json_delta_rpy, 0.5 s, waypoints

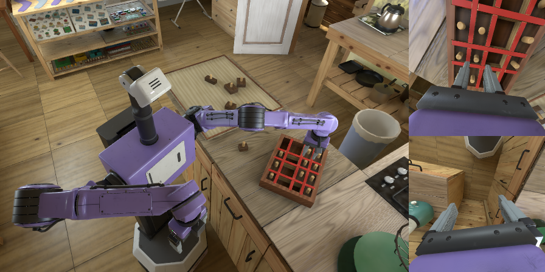R 392 -161 336, 0 0 -100, 0 100 0, 94. L 518 514 128, 0 0 -100, -98 -19 0, 34. Base. Camera 598 -341 1067, -42 51 -75, 77 64 0

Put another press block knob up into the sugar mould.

{"right": {"position": {"x": 0.8, "y": 1.8, "z": -0.5}}, "left": {"position": {"x": -1.7, "y": 1.9, "z": -0.6}}, "base": {"forward": 0.0, "left": 0.0, "turn_left": 11.4}}
